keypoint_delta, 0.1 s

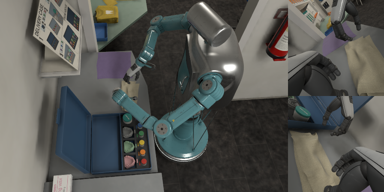R -24 1381 1002, -1 100 0, -88 0 -47, 36, tips 15 22 124, 21 72 125, 4 72 125. L -104 1369 843, 0 100 0, 34 0 -94, 36, tips 15 -21 124, 21 -72 126, 4 -72 125. Base. Camera 1454, 3 84 54, 100 -4 0

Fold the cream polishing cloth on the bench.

R505500496501500508503500488t500500500i500500500m500500500 L503502510496500499504500502t500500500i500500500m500499500 B500500500
